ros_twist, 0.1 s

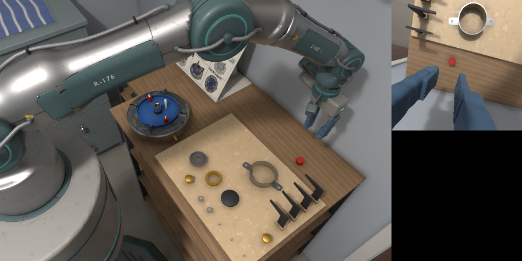R 711 -273 185, 0 0 -100, 19 98 0, 32. Camera 70 -460 893, 43 45 -78, 72 -69 -1

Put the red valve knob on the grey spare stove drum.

twist: {linear: {x: 0.003, y: -0.002, z: -0.093}, angular: {x: 0.00, y: 0.00, z: 0.00}}
gripper: {position: 0.032}
